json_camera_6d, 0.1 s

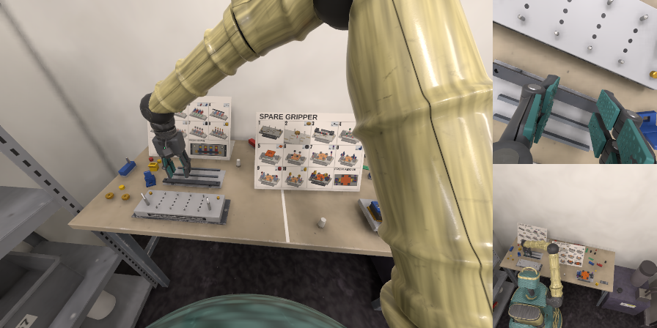R -249 24 610, 1 78 62, -100 1 -1, 48. Base. Camera 501, 0 -78 -63
{"arm": {"position": [-0.249, 0.024, 0.610], "rotation": [0.015, 0.625, -0.781, -1.000, 0.015, -0.008], "gripper": 0.048}, "base": [0.000, 0.000, 0.000]}

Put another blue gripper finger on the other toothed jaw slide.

{"arm": {"position": [-0.298, 0.018, 0.619], "rotation": [0.152, 0.619, -0.771, -0.988, 0.093, -0.120], "gripper": 0.048}, "base": [0.000, 0.000, 0.000]}
